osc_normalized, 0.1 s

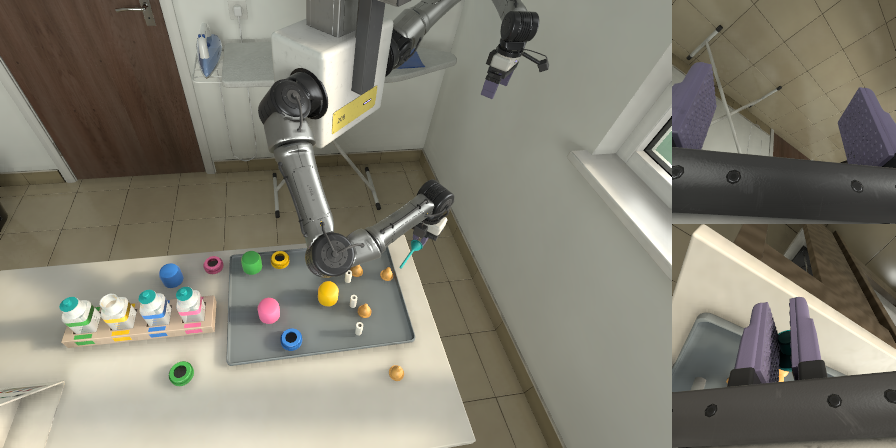R 419 -74 75, 0 0 -100, 100 7 0, 12. L 355 346 370, 0 0 -100, 0 -100 0, 94. Base. Camera 635 -803 940, -38 53 -76, 77 63 5

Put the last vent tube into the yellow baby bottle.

[0.000, -0.001, 0.064, 0.000, 0.000, 0.000, 0.84, 0.000, 0.000, 0.000, 0.000, 0.000, 0.000, -1.00, 0.000, 0.000, 0.000]
